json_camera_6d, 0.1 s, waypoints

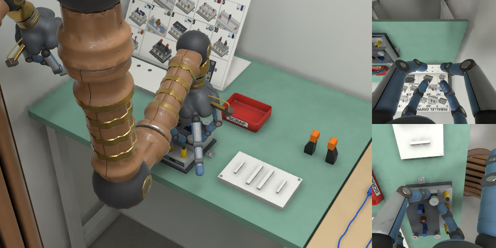R 17 34 1513, 0 76 65, -99 7 -9, 32, tips 0 -25 179, 144 0 159, 0 26 179, -146 0 158. L -336 -182 1542, 26 41 87, -94 33 12, 50, tips 0 35 179, 35 0 179, 0 -35 179, -34 0 179. Base. Camera 1102, 0 -75 -66
{"right": {"position": [0.017, 0.034, 1.513], "rotation": [0.115, 0.650, -0.751, -0.993, 0.072, -0.090], "gripper": 0.032, "thumb": [0.000, -0.025, 0.179], "index": [0.144, 0.000, 0.159], "middle": [0.000, 0.026, 0.179], "ring": [-0.146, 0.000, 0.158]}, "left": {"position": [-0.336, -0.182, 1.542], "rotation": [0.236, 0.851, -0.470, -0.937, 0.328, 0.122], "gripper": 0.050, "thumb": [0.000, 0.035, 0.179], "index": [0.035, 0.000, 0.179], "middle": [0.000, -0.035, 0.179], "ring": [-0.034, 0.000, 0.179]}, "base": [0.000, 0.000, 0.000]}

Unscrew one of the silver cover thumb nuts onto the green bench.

{"right": {"position": [0.017, 0.035, 1.513], "rotation": [-0.324, 0.622, -0.713, -0.946, -0.219, 0.239], "gripper": 0.031, "thumb": [0.000, -0.024, 0.179], "index": [0.147, 0.000, 0.157], "middle": [0.000, 0.026, 0.179], "ring": [-0.146, 0.000, 0.158]}, "left": {"position": [-0.336, -0.182, 1.542], "rotation": [0.246, 0.848, -0.470, -0.935, 0.335, 0.115], "gripper": 0.049, "thumb": [0.000, 0.034, 0.178], "index": [0.035, 0.000, 0.178], "middle": [0.000, -0.034, 0.178], "ring": [-0.034, 0.000, 0.178]}, "base": [0.000, 0.000, 0.000]}
